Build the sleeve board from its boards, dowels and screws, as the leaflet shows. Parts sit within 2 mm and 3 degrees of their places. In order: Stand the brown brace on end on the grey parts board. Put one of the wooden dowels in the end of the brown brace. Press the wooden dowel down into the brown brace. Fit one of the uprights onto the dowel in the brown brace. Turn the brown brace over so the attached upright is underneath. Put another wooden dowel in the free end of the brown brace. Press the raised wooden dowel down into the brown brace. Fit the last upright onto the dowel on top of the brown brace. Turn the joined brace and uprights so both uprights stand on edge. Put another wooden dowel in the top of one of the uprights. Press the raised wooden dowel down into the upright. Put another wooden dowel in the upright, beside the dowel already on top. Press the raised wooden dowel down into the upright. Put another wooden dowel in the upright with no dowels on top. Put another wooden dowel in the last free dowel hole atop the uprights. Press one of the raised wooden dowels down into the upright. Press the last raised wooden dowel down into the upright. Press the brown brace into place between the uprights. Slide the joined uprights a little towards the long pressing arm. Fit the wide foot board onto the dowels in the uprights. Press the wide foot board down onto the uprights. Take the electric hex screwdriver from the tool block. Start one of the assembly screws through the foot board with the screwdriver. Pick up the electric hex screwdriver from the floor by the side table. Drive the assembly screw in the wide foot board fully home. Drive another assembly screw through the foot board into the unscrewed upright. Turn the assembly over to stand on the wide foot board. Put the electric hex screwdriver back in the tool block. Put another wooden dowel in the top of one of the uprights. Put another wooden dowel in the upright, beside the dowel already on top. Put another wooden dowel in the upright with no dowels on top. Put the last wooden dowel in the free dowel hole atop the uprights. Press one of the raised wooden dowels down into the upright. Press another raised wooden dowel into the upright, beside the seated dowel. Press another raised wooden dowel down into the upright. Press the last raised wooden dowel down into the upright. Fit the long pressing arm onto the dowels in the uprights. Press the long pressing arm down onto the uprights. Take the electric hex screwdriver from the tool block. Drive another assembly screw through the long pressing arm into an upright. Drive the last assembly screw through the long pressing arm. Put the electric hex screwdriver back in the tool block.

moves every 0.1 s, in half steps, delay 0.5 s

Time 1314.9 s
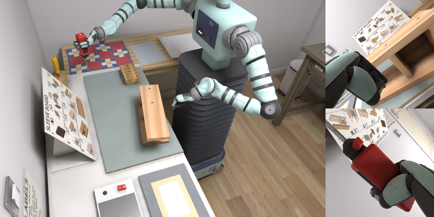C545 R393673534402507481518492402006t516533600i518554602m504549601e471655625 L522724475465594499587533536000t518463568i514459605m505463562e624694446

hold
hold
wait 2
R503496505 B500500501
R503496510 B500500503
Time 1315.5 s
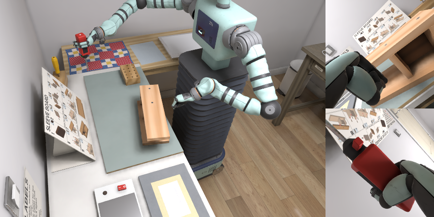C545 R393673534402508481518491402006t516533600i518554602m504549601e471655625 L522724475465594499587533536000t518463568i514459605m505463562e624693445

R503494512500502500500e501494506 B500499505
R502494515 B500499506
R502496520500504500500 B500499507
R501496522 B501499509
R501494525500504500500 B501499510
R500496528500506500500 B500499511
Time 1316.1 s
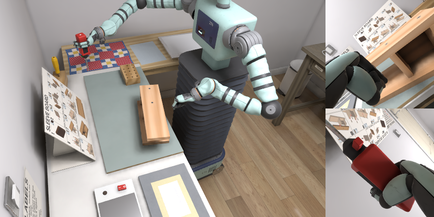C545 R393673534402508481518491402006t516533600i518554602m504549601e470654626 L522724474465594499587533537000t518463568i514459605m505463562e625693446

R501496530499506498500 B500499513
R504494535499506498500 B501499514
R503496537500506500500e506490522 B501498515
R500496539500506500500 B501498517
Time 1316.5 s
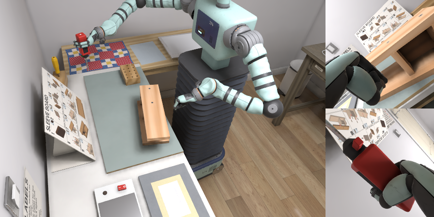C545 R393673535402507481518491402006t516533600i518554602m504549601e469654626 L524724474465594498586533539000t518463568i514459605m505463562e627693448

R499496542500506500500 B501498518
R500494544500508500500 B501498518
R501496546500508500500 B501498519
R502496547500508500500 B501498520
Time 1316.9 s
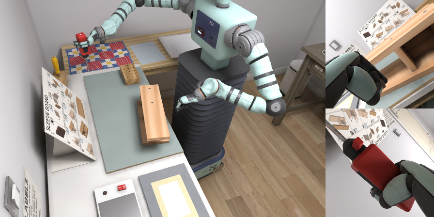C545 R393673535402507481518491402006t516533600i518554602m504549601e467652627 L528724472466594496584532544000t518463568i514459605m505463562e631693450

R502496550500508500500 B500498521
R500494551500510500500 B500498522
R501494553500510500500e513482530 B501498523
R502496555499510498500 B501497523
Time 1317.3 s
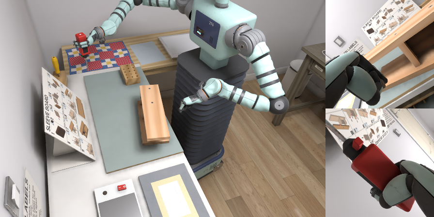C545 R393673535402507481518491402006t516533600i518554602m504549601e464651628 L532724470466594494581533548000t518463568i514459605m505463562e636693454

R499496554500510500500 B501497523
R500498556500510500500 B501498523
R501496557500510500500 B501498524
R503494556500510500500 B501497524
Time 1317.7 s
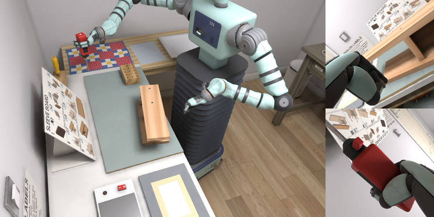C545 R394673535402507481518491402006t516533600i518554602m504549601e461648629 L537724468466594492578533553000t518463568i514459605m505463562e643693459

R502494555500510500500 B501497524
R500496556500510500500 B501498524
R500496556502510499500 B501498524
R502494555500510500500 B501497523
